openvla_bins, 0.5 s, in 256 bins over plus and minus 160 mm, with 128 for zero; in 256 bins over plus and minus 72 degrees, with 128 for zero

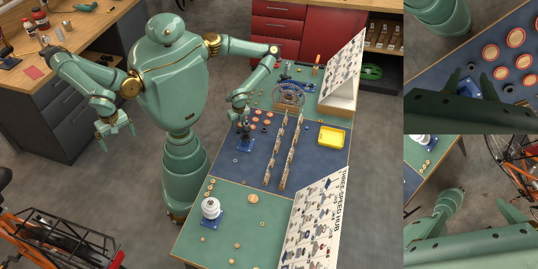R -319 23 1205, 8 68 73, -79 49 -37, 110. L 200 -49 1707, 7 67 74, 92 -33 21, 42. Base. Camera 2143, -8 -68 -73

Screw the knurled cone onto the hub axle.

128 128 128 128 128 128 255 129 136 138 128 128 128 97 128 128 128
